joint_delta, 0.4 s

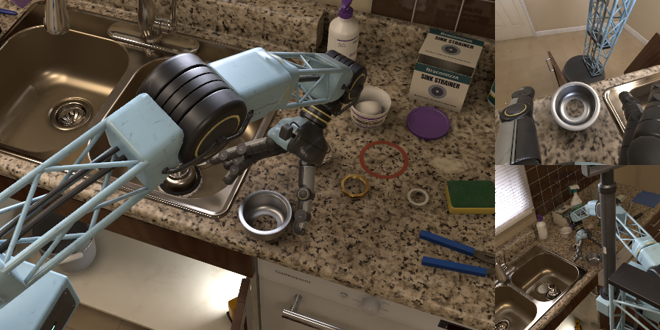R joints -62 78 13 51 -13 106 -86, 326 606 997, -28 -76 -59, -94 34 0, 152, tips 0 -92 176, 30 125 156, 0 90 178, -30 124 158. Torso joints 706. Camera 588 -57 2028, -25 56 -79, 93 36 -4

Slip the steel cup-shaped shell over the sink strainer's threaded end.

R497536499468496495497481t500514500i500500500m500486500r500500500
